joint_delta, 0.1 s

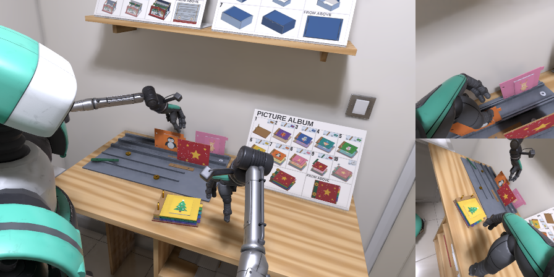R joints 75 27 -59 94 87 -79 -27, 482 19 168, -1 -2 -100, 6 100 -2, 86, tips 15 -4 124, 24 97 126, 6 97 125, -10 41 66, -21 39 60. L joints 35 77 -24 89 51 -55 65, 577 547 145, 32 -14 -94, -67 -74 -12, 22, tips 15 -28 124, 24 -65 126, 6 -65 126, -10 -40 66, -21 -39 60. Torso joints 241. Base. Camera 147 -502 679, 42 78 -45, 89 -44 8

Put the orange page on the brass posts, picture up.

R500500500500500500500499t500500500i500500500m500500500r500500500l501500500 L480498498495494526513501t500500500i500500500m500500500l500500500 B500500500
